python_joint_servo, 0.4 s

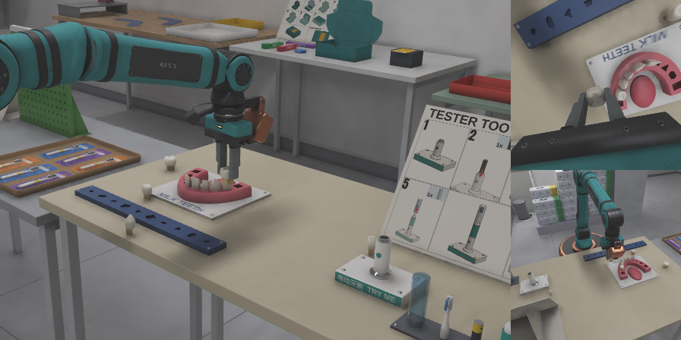R joints -14 16 86 0 78 6, 793 177 902, 0 -1 -100, -14 99 -1, 31. Camera 93 -993 1404, 52 78 -34, 84 -54 2
arm.servo_j([-0.238, 0.274, 1.507, -0.006, 1.359, 0.104])
arm.gripper.move(0.031)

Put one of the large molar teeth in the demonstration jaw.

arm.servo_j([-0.277, 0.382, 1.357, 0.000, 1.394, 0.175])
arm.gripper.move(0.027)
